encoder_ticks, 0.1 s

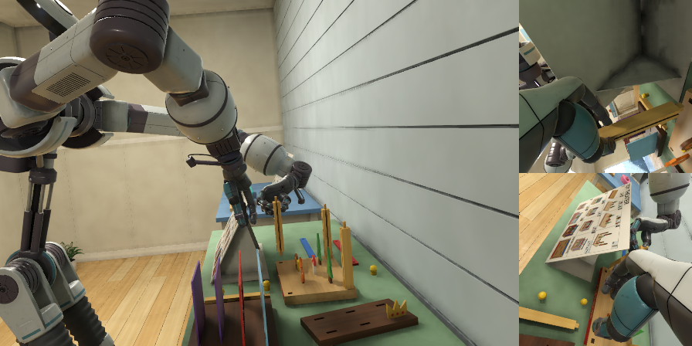R joints 121 43 -126 124 70 -36 10, 544 -65 994, 13 -19 -97, 25 96 -15, 48, tips 22 24 154, 30 92 155, 5 92 155. L joints 96 41 -115 67 -11 93 -22, 652 154 973, 0 -96 -28, 100 0 0, 19, tips 22 -37 153, 30 -76 154, 6 -77 154. Torso joints 535. Base. Camera 555 -1224 1252, 4 99 -11, 100 -5 -9
3420,2537,620,3463,2843,1634,2161,48,22,24,154,30,92,155,5,92,155,3140,2510,739,2813,1923,3111,1796,19,22,-37,153,30,-76,154,6,-77,154,535,0,0,2048

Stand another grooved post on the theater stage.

3420,2538,620,3463,2843,1635,2161,48,22,24,154,30,92,155,5,92,155,3135,2513,739,2821,1921,3093,1798,4,23,-54,148,30,-65,151,6,-72,152,535,0,0,2048
